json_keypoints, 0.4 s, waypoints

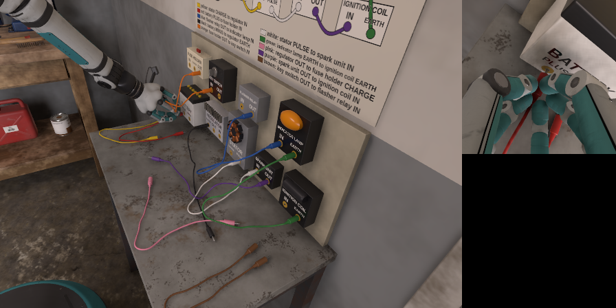R 732 58 56, 71 -20 -67, -45 -86 -22, 15, tips 0 -16 146, 14 -5 146, 9 12 146, -8 13 146, -14 -6 146. Base. Camera 216 -711 553, 59 55 -59, 71 -70 5
{"arm": {"points": [646.1, 81.6, 136.3, 739.6, 72.7, 59.7, 723.9, 42.7, 51.9], "thumb": [0.0, -15.8, 146.4], "index": [14.1, -4.7, 145.8], "middle": [9.3, 12.2, 145.8], "ring": [-7.9, 12.8, 145.8], "little": [-13.7, -5.7, 145.8]}, "base": [0.0, 0.0, 0.000]}

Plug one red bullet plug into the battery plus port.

{"arm": {"points": [638.4, 81.5, 123.6, 741.1, 74.4, 58.7, 724.7, 39.3, 48.8], "thumb": [0.0, -17.5, 146.6], "index": [16.4, -5.1, 146.4], "middle": [10.1, 13.6, 146.0], "ring": [-10.7, 14.9, 146.2], "little": [-16.9, -4.9, 146.4]}, "base": [-0.2, 0.0, 0.000]}
